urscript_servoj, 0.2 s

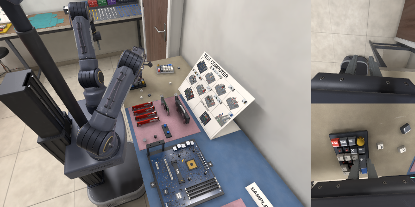R joints -50 72 16 61 -17 71 68, 313 272 49, -19 0 -98, 1 -100 0, 18. L joints 68 16 -22 79 6 66 0, 101 680 133, 0 0 -100, 100 -1 0, 29. Torso joints 505. Base. Camera 206 -588 770, 18 64 -74, 95 -30 -2
servoj([-0.8648, 1.2619, 0.2836, 1.0724, -0.3040, 1.2454, 1.1945]) # right
rq_move(214) # right
servoj([1.1805, 0.2721, -0.3835, 1.3831, 0.1009, 1.1545, 0.0026]) # left
rq_move(189) # left
set_torso([0.505])
set_base([0.000, 0.000, 0.0000])

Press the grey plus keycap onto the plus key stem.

servoj([-0.8651, 1.2661, 0.2831, 1.0661, -0.3036, 1.2484, 1.1930]) # right
rq_move(191) # right
